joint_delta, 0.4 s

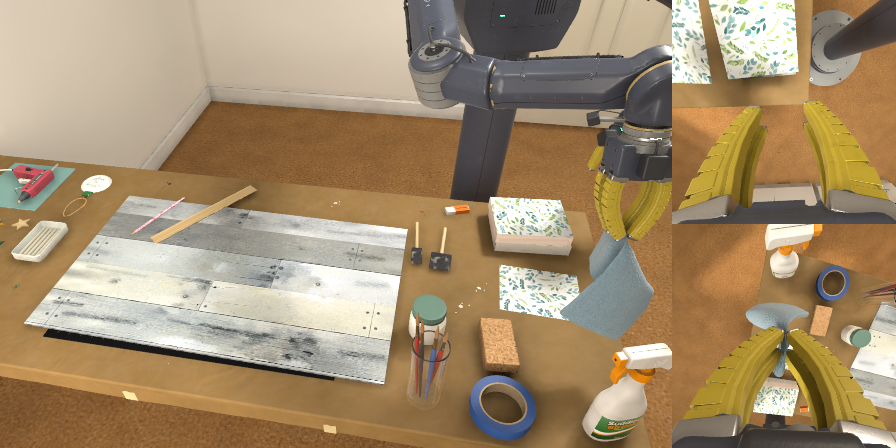R joints 78 16 -67 71 99 -118 97, 768 -102 1043, 26 -4 -96, -17 -99 0, 2. L joints 69 38 -88 122 105 -94 8, 433 99 896, -9 -20 -98, -97 23 5, 50. Camera 1334 -637 1607, -76 10 -65, 14 99 -1

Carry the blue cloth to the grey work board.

R503634471714593458620498 L500500500500500500501499
